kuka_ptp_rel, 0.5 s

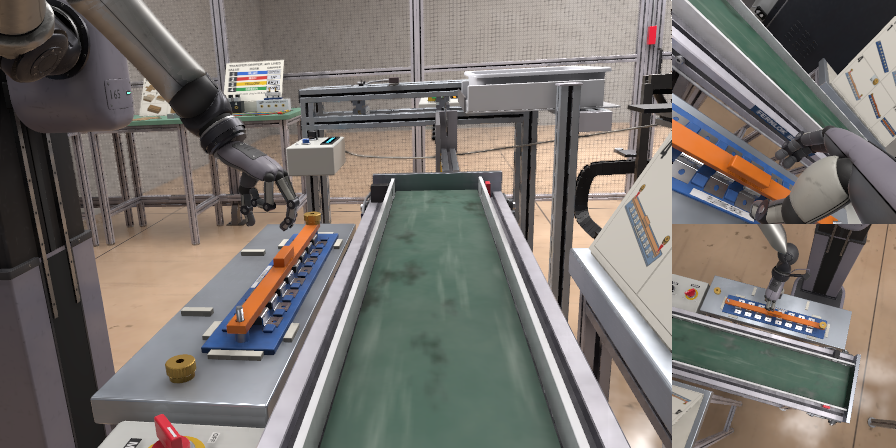R joints 134 49 17 133 40 52 -63, 430 -201 934, 0 1 -100, 96 -29 -1, 46, tips 12 10 105, 20 68 105, 6 68 105, -8 34 55. Torso joints 829. Base. Camera 656 -964 1138, -16 95 -26, 99 15 -5

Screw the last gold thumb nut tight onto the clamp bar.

PTP_REL {A1 23.28, A2 3.54, A3 -34.32, A4 -10.43, A5 -8.95, A6 -37.17, A7 -22.56}
GRIP(45.9)
